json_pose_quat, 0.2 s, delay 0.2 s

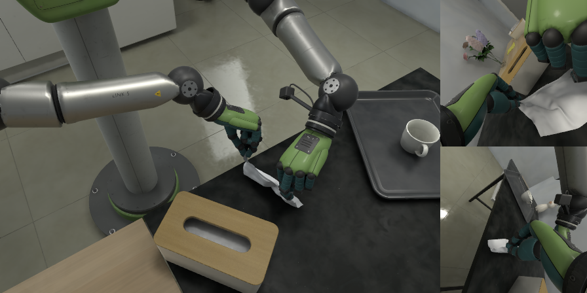R 521 187 95, 37 -4 -93, 25 97 6, 0, tips 15 42 125, 24 48 125, 8 50 127, -11 43 56, -22 42 51. L 663 198 106, 27 -20 -94, -25 93 -27, 0, tips 15 -41 126, 25 -49 125, 8 -49 127, -10 -43 56, -22 -42 51. Camera 882 -97 708, -52 31 -80, 52 86 -1
{"right": {"position": [0.521, 0.187, 0.095], "rotation": [0.190, 0.129, 0.973, 0.004], "gripper": 0.000, "thumb": [0.015, 0.042, 0.125], "index": [0.024, 0.048, 0.125], "middle": [0.008, 0.050, 0.127], "ring": [-0.011, 0.043, 0.056], "little": [-0.022, 0.042, 0.051]}, "left": {"position": [0.663, 0.198, 0.106], "rotation": [0.123, -0.142, 0.975, -0.122], "gripper": 0.000, "thumb": [0.015, -0.041, 0.126], "index": [0.025, -0.049, 0.125], "middle": [0.008, -0.049, 0.127], "ring": [-0.010, -0.043, 0.056], "little": [-0.022, -0.042, 0.051]}}

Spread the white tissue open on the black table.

{"right": {"position": [0.526, 0.189, 0.076], "thumb": [0.016, 0.056, 0.120], "index": [0.022, 0.042, 0.123], "middle": [0.006, 0.041, 0.122]}, "left": {"position": [0.667, 0.218, 0.087], "thumb": [0.016, -0.057, 0.120], "index": [0.021, -0.041, 0.122], "middle": [0.006, -0.040, 0.122]}}
